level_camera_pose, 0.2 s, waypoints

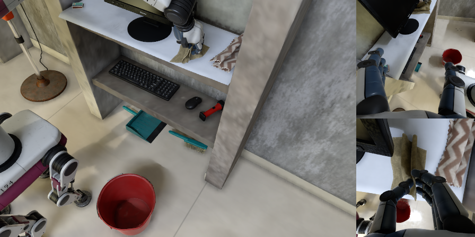R 74 567 777, 25 87 44, 95 -13 -29, 0, tips 0 -13 146, 23 0 146, 0 5 148, -23 4 147. L -536 417 929, 81 59 0, -17 23 -96, 126, tips 0 76 145, 23 -74 147, 0 -74 147, -23 -74 147. Camera 1083, 3 79 61, 100 -3 0
R519642444525587544595487471000t500500500i500500500m500500500r500500500 L366604482581559500483523404126t500500500i500500500m500500500r500500500

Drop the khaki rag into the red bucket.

R512629434525586544595488471000t500532480i500484491m500480490r500484491
